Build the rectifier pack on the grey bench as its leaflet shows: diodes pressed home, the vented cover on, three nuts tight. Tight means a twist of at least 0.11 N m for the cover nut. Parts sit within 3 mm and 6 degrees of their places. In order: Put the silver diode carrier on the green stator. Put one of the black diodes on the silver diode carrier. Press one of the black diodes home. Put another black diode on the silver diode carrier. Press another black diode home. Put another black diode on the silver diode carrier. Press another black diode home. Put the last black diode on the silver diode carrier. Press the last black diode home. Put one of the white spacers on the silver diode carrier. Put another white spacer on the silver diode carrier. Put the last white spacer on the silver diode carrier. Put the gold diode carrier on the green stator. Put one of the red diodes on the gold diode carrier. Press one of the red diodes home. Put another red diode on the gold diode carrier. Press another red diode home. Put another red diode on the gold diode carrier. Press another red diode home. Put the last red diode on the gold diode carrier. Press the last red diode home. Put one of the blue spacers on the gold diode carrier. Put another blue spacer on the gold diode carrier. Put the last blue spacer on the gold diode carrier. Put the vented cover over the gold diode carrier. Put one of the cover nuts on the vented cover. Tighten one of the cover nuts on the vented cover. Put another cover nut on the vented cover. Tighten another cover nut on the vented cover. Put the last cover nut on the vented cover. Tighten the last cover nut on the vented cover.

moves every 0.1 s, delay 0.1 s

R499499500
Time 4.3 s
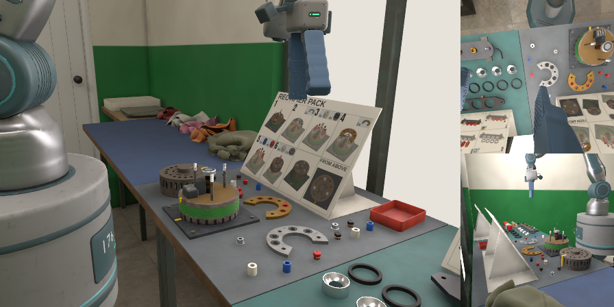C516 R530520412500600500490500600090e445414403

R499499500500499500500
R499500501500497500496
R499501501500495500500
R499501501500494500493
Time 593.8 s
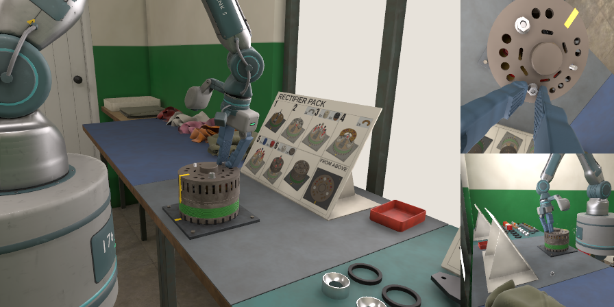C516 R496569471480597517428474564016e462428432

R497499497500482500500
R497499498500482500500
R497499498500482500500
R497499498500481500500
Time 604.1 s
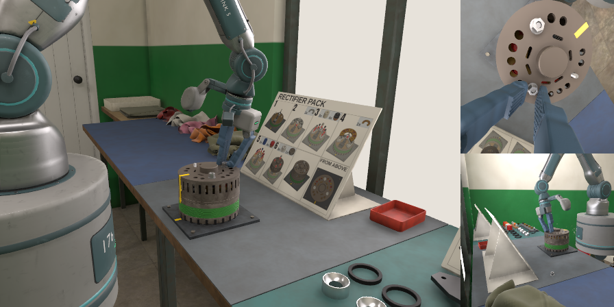C516 R496569471477597513416474548016e463429433

R498499498500481500500
R498499498500481500500
R497499498500482500500
R497498497500482500500
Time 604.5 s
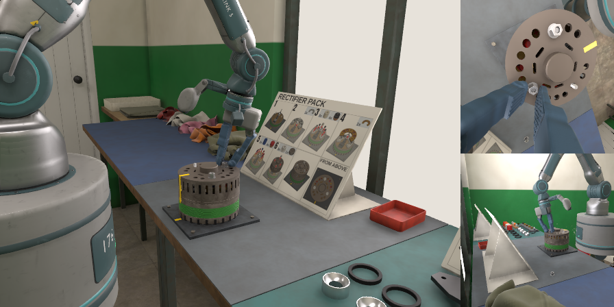C516 R495569470475597506406474523016e463431435

R498498497500482500500
R498499498500481500500
R498499498500481500500
R498499497500482500500
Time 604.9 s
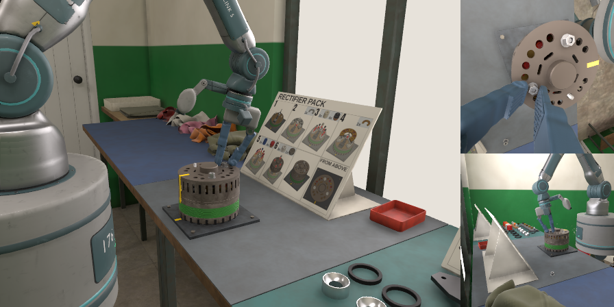C516 R494569470474597499404474496016e463431437

R498499496500482500500
R498499497500482500500
R498499497499482500500
R498499497499485500500
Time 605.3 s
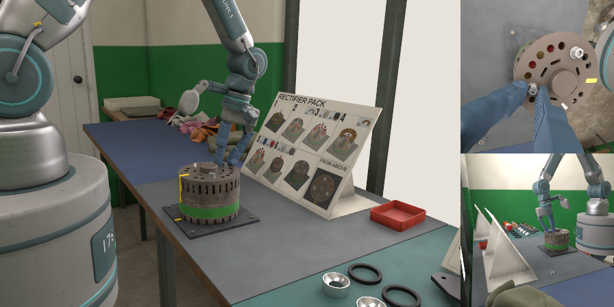C516 R494569469475596492408474470016e463432439

R499499497500489499500
R499499498501494499500
R499498499500498500500
hold
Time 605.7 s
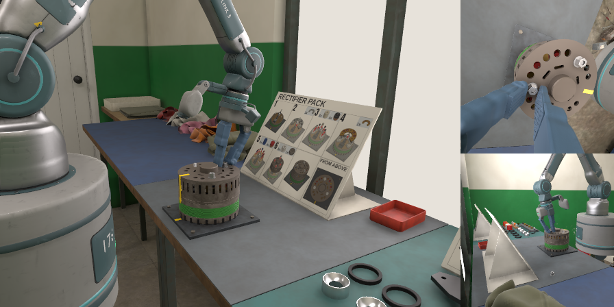C516 R494569468477597488415474455016e462432440

hold
R500500499
R500501500501500499492
hold
